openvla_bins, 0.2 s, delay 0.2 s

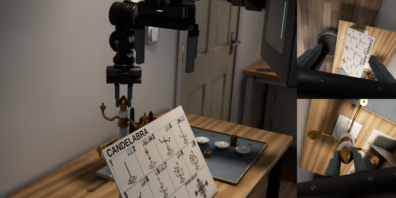R -82 13 1414, -3 95 31, 100 0 10, 27. L 32 -76 891, -3 95 30, -83 -19 52, 110. Camera 1507, 3 -95 -31

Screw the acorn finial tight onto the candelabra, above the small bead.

128 128 128 126 203 152 39 128 128 128 128 128 128 255
